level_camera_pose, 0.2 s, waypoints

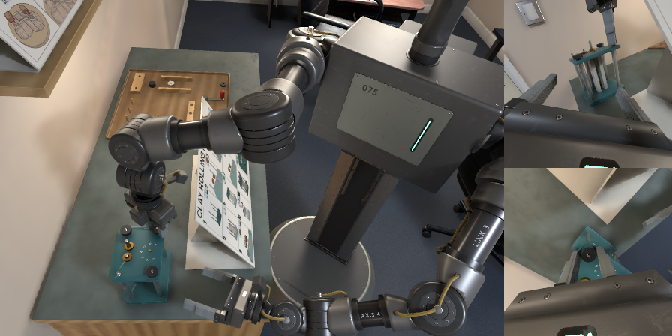R -180 748 421, 0 100 0, 82 0 -57, 32. L -68 799 297, -95 0 30, 26 50 83, 110. Base. Camera 920, 5 77 64, 100 -7 0
R455687355500600500582500443032 L483700324405500530526550583110 B500500500

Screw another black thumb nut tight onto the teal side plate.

R455687355500600500583500444032
